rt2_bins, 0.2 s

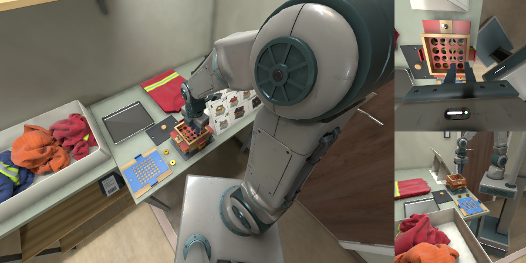R 347 201 162, -1 0 -100, -64 -77 0, 20. Base. Head 6 57. Camera -7 157 703, 54 5 -84, 10 -100 0

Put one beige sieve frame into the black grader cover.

0 124 119 122 128 127 114 209 128 128 128 128 128
